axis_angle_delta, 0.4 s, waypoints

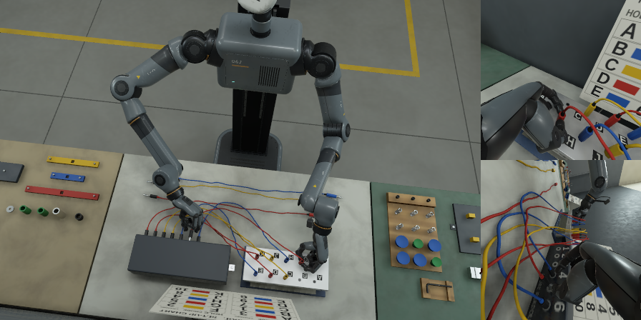R 632 -169 74, 71 0 -70, 14 98 15, 11, tips 17 28 123, 25 66 125, 6 44 75, -13 40 66. L 709 240 100, 39 -60 -70, -74 -66 15, 1, tips 16 -33 107, 25 -56 109, 6 -45 63, -14 -43 56. Base. Camera 965 22 1394, -44 -3 -90, -12 99 3

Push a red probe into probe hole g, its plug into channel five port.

right position: 0.1 -0.1 -0.4; rotation: 0.03 0.15 -0.99 0.2; gripper: 1.1; thumb: 0.0 0.0 0.0; index: 0.0 0.0 -0.1; middle: 0.0 0.0 0.0; ring: 0.0 0.0 -0.1
left position: 0.1 0.1 -1.4; rotation: 0.29 0.96 -0.04 0.7; gripper: 0.0; thumb: 0.5 -2.2 -1.2; index: -0.2 2.1 -1.6; middle: 0.0 0.0 0.1; ring: 0.0 0.0 0.0
base: 0.0 0.0 0.0
